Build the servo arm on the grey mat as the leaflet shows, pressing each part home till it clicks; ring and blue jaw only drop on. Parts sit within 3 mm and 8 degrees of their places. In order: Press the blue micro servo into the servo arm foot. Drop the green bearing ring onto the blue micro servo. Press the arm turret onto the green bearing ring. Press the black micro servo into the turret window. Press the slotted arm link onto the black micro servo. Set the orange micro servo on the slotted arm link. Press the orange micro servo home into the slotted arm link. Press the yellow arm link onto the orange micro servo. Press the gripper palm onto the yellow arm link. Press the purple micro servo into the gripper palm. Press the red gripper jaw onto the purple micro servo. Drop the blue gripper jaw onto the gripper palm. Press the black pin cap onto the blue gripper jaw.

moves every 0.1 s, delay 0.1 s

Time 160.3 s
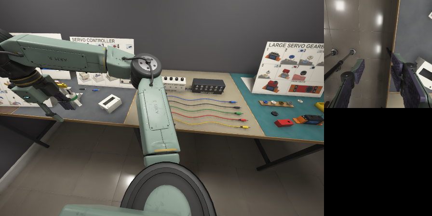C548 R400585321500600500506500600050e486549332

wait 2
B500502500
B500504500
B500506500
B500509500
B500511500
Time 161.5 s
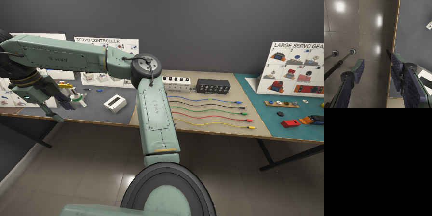C548 R400586321500600500506500600050e486549332

B500523500
B500525500
B500526500
B500528500
B500530500
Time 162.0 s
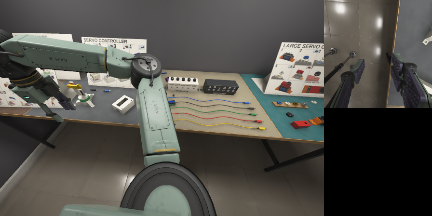C548 R400586321500600500506500600050e486549332

B500532500
B500533500
B500535500
B500536500
B499537500
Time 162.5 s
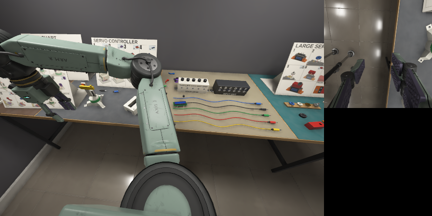C548 R400586321500600500506500600050e486549332

B499539500
B500540500
B500541500
B500542499
B500542499
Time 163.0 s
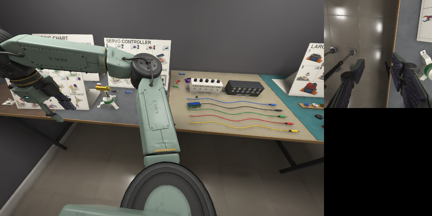C548 R400586321500600500506500600050e486549332

B500543500
R500500501 B500544500
B500546500
B500546500
B500547500
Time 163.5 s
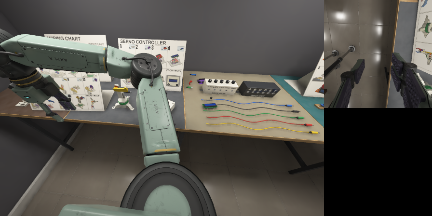C548 R400586321500600500506500600050e486549332

B500547500
B500548500
B500546500
B500547500
B500548500
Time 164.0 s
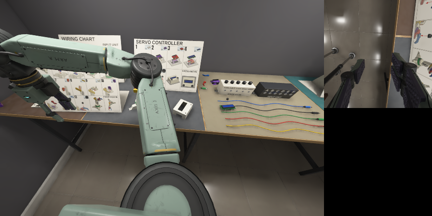C548 R400586321500600500506500600050e486549332

B500547500
B500547500
B500547500
B499546500
B499545500
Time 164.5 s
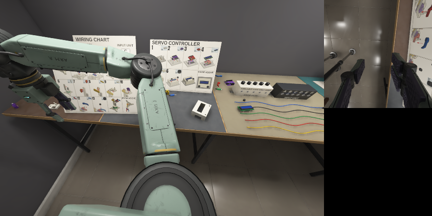C548 R400586321500600500506500600050e486549332

B500544499
B500544499
B500544500
B500543500
B500542500
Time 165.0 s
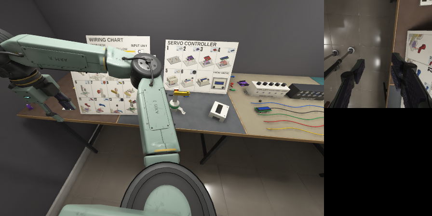C548 R400586321500600500506500600050e486549332

B500540500
B500539500
B500538500
B500537500
B500536500
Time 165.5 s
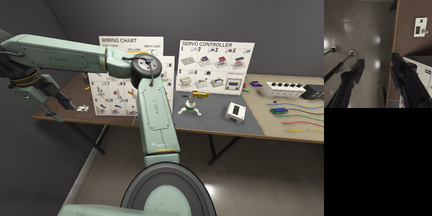C548 R400586321501600500506500600050e487549332

B500534500
B500533500
B500531500
B500529500
B500526500
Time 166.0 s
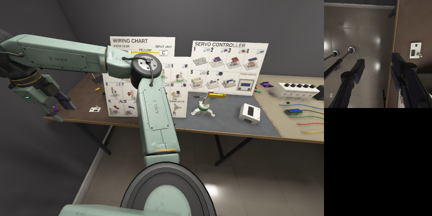C548 R400586321500600500506500600050e486549332

B500525500
B500524500
B500522500
B500520500
B500517500
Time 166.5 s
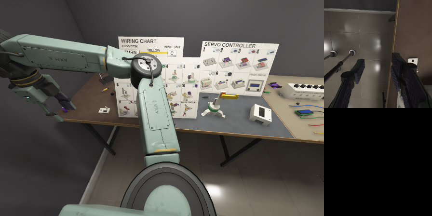C548 R400586321501600500506500600050e486549332

B500515500
B500514500
B500512500
B500510500
B500507500
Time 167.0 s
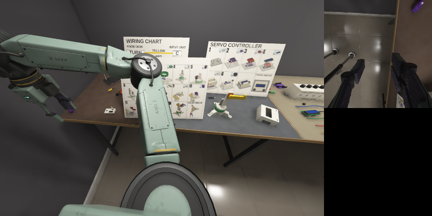C548 R400586321501600500506500600050e487549332

B500505500
hold
hold
hold
R504502505
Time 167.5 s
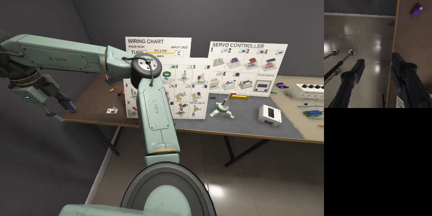C548 R400586321501600500506500600050e486549332

R510505511
R519509521
R527512531
R534515539500499500500e539501503
R537518543e541500501
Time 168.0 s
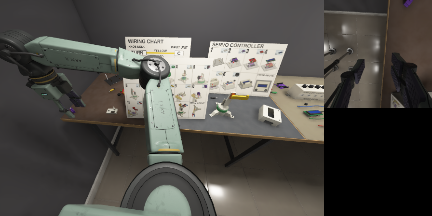C548 R408589330500600500506500600050e495551334

R535519540e536507501
R531521535
R521520524500499500500
R513518515
R505514507
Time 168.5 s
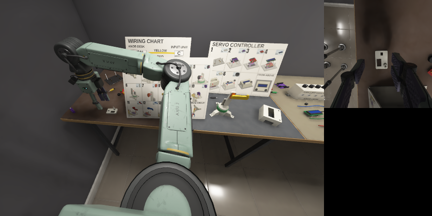C548 R425599349500600500504500600050e512555335

R501509502
hold
hold
hold
hold
hold
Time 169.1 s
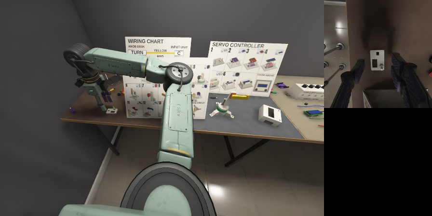C548 R426604350500600500504500600050e514557335

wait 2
R500502499500499500500
R500505499500498500500
R501508499
R501510499500499500500
R500514499
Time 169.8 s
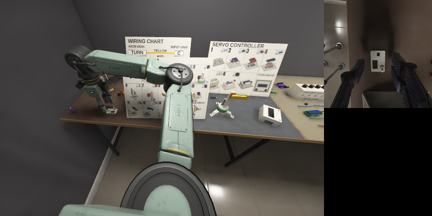C548 R426606350500600500502500600050e514558335

R500518500
R500517501
R500513500
R500509499
R500506500
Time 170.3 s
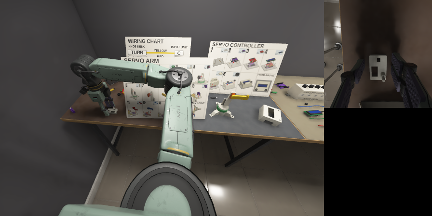C548 R426614350500600500501500600050e515562336

hold
hold
R500500500500500500460
R500500500500500500460
R500500500500500500460
R500500500500500500460
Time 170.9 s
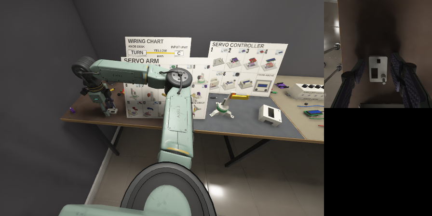C548 R426615350500600500501500600046e515563336

R500500500500500500460
hold
hold
hold
hold
